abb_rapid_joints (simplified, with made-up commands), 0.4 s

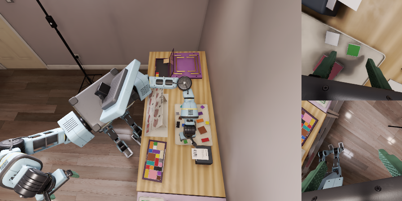R joints 25 134 31 89 138 -111 21, 358 -398 530, 0 0 -100, 0 -100 0, 110. L joints -55 136 57 93 96 -63 13, 531 286 46, -1 0 -100, -54 -84 0, 64. Torso joints 413. Base. Camera 690 -109 1310, -41 30 -86, 69 72 -7
T_ROB_R: MoveAbsJ [25.0,133.9,30.6,89.2,137.5,-111.2,21.5], v10, fine, tool0;
T_ROB_R: g_MoveTo 110.0;
T_ROB_L: MoveAbsJ [-54.6,136.3,56.6,93.1,96.4,-63.1,13.4], v10, fine, tool0;
T_ROB_L: g_MoveTo 63.5;
Set_torso [412.8];
Set_base [0.0,0.0,0.0];

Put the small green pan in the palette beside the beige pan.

T_ROB_R: MoveAbsJ [25.0,133.9,30.6,89.1,137.5,-111.2,21.5], v10, fine, tool0;
T_ROB_L: MoveAbsJ [-55.5,138.0,56.7,91.7,96.0,-62.3,14.1], v30, fine, tool0;
Set_base [0.0,0.1,0.0];
